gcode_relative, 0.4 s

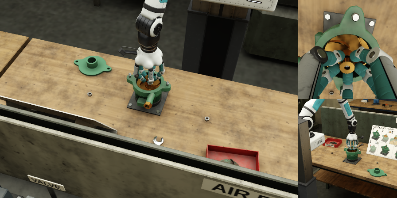R 477 -194 132, -1 0 -100, -68 73 0, 24, tips 0 -21 147, 19 -6 147, 12 15 147, -11 16 147, -19 -5 148. Base. Camera 1366 54 1090, -62 -17 -76, -27 96 1

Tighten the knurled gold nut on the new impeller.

G91 G1 X-0.2 Y0.4 Z0.0 A-0.1 B-0.2 C-45.5 S6.0
M100 (thumb) 0.0 14.9 -6.0
M100 (index) -18.1 6.0 -9.1
M100 (middle) -7.8 -11.3 -8.6
M100 (ring) 6.7 -9.1 -8.6
M100 (little) 17.2 5.0 -8.4
